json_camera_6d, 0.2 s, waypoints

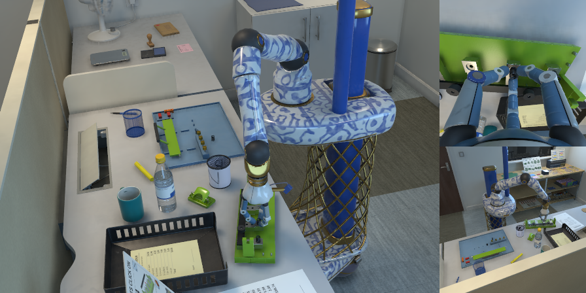R 120 227 1564, 6 84 54, -50 49 -71, 16, tips 0 -16 146, 14 8 146, -13 8 147. Base. Camera 1106, -6 -84 -54
{"arm": {"position": [0.120, 0.227, 1.564], "rotation": [0.865, 0.230, -0.446, -0.498, 0.495, -0.712], "gripper": 0.016, "thumb": [0.000, -0.016, 0.146], "index": [0.014, 0.008, 0.146], "middle": [-0.013, 0.008, 0.147]}, "base": [0.000, 0.000, 0.000]}

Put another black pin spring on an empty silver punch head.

{"arm": {"position": [0.121, 0.228, 1.564], "rotation": [0.865, 0.229, -0.445, -0.498, 0.495, -0.712], "gripper": 0.026, "thumb": [0.000, -0.020, 0.146], "index": [0.018, 0.011, 0.146], "middle": [-0.018, 0.011, 0.147]}, "base": [0.000, 0.000, 0.000]}
